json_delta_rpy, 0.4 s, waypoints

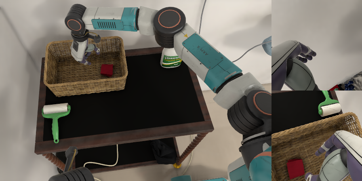R 464 -623 165, -46 -29 -84, 71 44 -55, 24, tips 15 18 122, 15 78 123, 7 37 86, -8 31 78, -18 33 70. L 594 -84 273, 0 0 -100, -100 0 0, 93, tips 15 10 122, 21 -103 119, 4 -105 123, -13 -106 119, -28 -102 98. Camera 386 0 943, -9 -49 -87, -99 14 3

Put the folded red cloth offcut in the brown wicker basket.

{"right": {"position": {"x": -20.2, "y": 55.7, "z": 55.1}, "rotation": {"roll": 3.6, "pitch": -5.9, "yaw": -7.1}, "grip": 0.53, "thumb": {"thumb_x": 0.0, "thumb_y": -17.8, "thumb_z": 0.1}, "index": {"index_x": 0.0, "index_y": 17.3, "index_z": -2.5}, "middle": {"middle_x": 0.0, "middle_y": 0.0, "middle_z": 0.1}, "ring": {"ring_x": 0.0, "ring_y": -0.1, "ring_z": -0.4}, "little": {"little_x": 0.3, "little_y": 0.4, "little_z": 0.2}}, "left": {"position": {"x": -0.5, "y": -0.1, "z": 0.8}, "rotation": {"roll": 0.0, "pitch": -0.1, "yaw": 0.0}}}
